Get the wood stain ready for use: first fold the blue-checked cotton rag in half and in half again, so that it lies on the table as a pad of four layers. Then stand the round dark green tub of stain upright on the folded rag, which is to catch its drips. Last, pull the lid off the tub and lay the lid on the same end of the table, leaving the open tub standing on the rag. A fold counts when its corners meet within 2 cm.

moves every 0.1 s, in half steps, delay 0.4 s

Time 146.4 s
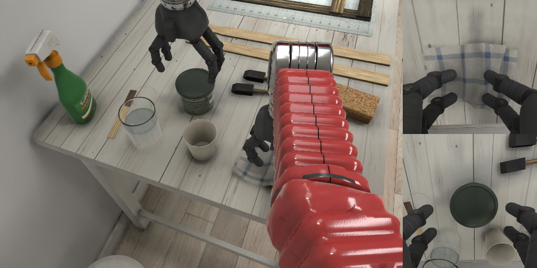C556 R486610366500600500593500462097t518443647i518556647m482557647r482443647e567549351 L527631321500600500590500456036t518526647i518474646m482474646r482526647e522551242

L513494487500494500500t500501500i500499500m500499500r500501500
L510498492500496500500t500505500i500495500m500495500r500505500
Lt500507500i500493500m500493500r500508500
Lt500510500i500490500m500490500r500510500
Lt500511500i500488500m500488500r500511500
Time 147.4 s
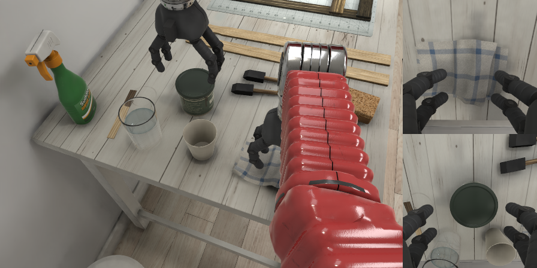C556 R486610366500600500593500462097t518443647i518556647m482557647r482443647e567549351 L530630318500600500592500461071t518544647i518457647m482457647r482543647e521550239

L501498498
L501510498
L501522498
L503526499
L500524500
L500518500
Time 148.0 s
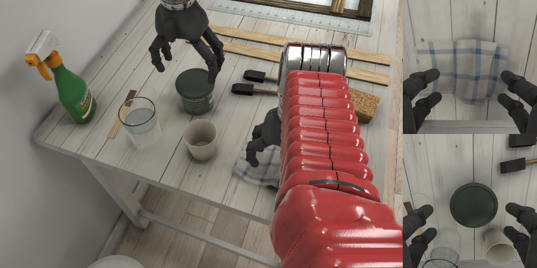C556 R486610366500600500593500462097t518443647i518556647m482557647r482443647e567549351 L530630318500600500592500461082t518549647i518451647m482451647r482549647e521550239

L501512498
L503506499
Lt500501500i500499500m500499500r500501500
Lt500504500i500496500m500496500r500503500
Lt500502500i500498500m500498500r500502500
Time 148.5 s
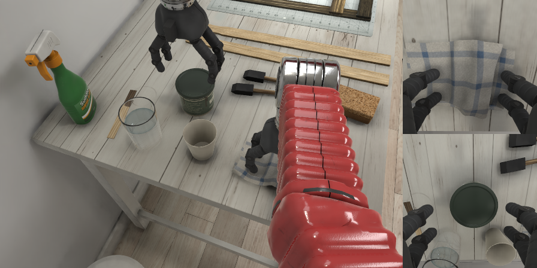C556 R486610366500600500593500462097t518443647i518556647m482557647r482443647e567549351 L530637318500600500592500461082t518549647i518451647m482451647r482549647e522554240

L504502500t500505499i500494499m500494499r500505500
L506502499t501502499i500497499m500497499r500503500
L506502499t501505499i500494499m500494499r500507500
Lt500501500i500498500m500498500r500503500
L504502500t500502500i500495500m500495500r500506500
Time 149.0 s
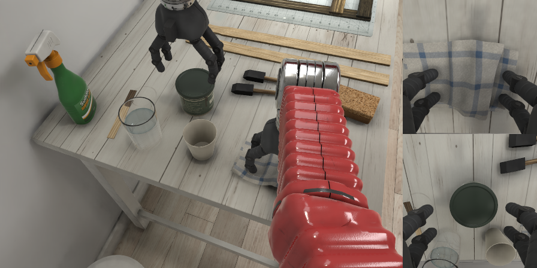C556 R486610366500600500593500462097t518443647i518556647m482557647r482443647e567549350 L530637318500600500592500461087t518552647i518448647m482449647r482551646e522554240

L504502500t500499501i500498501m500498501r500503501
L504502500t500502500i500495500m500495500r500506500
L506502499t500501501i500498501m500498501r500503501
Lt500505500i500495500m500495500r500506500
L504502500i500498500m500498500r500503500
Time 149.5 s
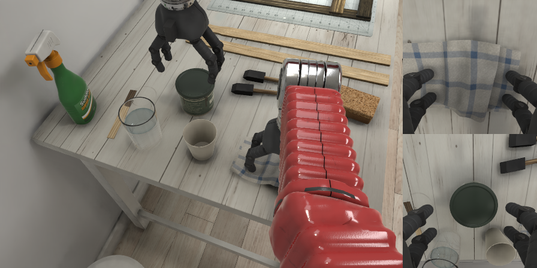C556 R486610366500600500593500462097t518443647i518556647m482557647r482443647e567549350 L531637318500600500592500461097t519556646i518442646m482442646r482557646e522554241

L504502500t499507500i500495500m500495500r500505500
Li500497500m500497500r500503500
L506502499t499507500i500494500m500494500r500506500
Li500497500m500497500r500503500
L504500500t500506499i500494500m500494500r500505500
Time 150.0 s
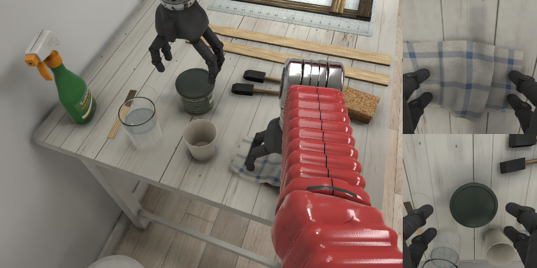C556 R486610366500600500593500462097t518443647i518556647m482557647r482443647e567549350 L532637319500600500592500461108t519561647i518437646m482437646r482563646e522554241

L504500500t501508498i500492499m500492499r500507499
Lt501509498i500490499m500490499r500509499
Lt501505499r500507499
Lt500500501
Lm500501501r500501500
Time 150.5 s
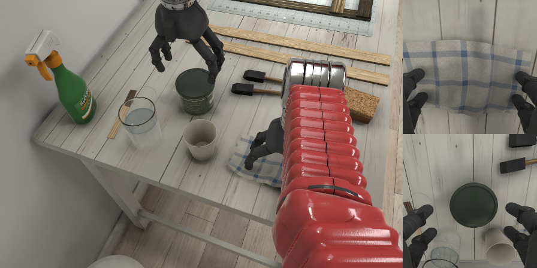C556 R486610366500600500593500462097t518443647i518556647m482557647r482443647e567549350 L532637319500600500592500461126t518571646i518428646m482428646r482572646e522554241

L503492499t500496502i500501501m500504501r500499501
L501486498t500496502i500502501m500505501r500498501
L501476498t500497502i500504501r500497501e499480497
L500468500t500500501i500505501r500496501
L499456502
L493450503t500501499
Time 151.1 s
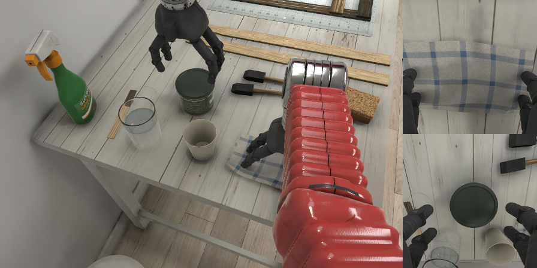C556 R486610366500600500593500462097t518443647i518556647m482557647r482443647e567549351 L533637319500600500592500461126t519574646i518421646m482424646r482578646e522553241

L491458504
L491470504
L494482501
hold
hold
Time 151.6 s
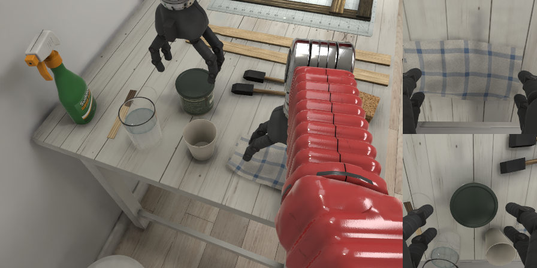C556 R486610366500600500593500462097t518443647i518556647m482557647r482443647e567549351 L531627319500600500592500461126t519573647i518427647m482426646r482574647e522547240

hold
Lt500496500i500503500m500504500r500497500
Lt500493500i500506500m500507500r500494500
Lt500490500i500509500m500510500r500491500
Lt500490500i500510500m500510500r500490500
Lt500492500i500510500m500510500r500490500
Lt500493500i500511500m500510500r500490500
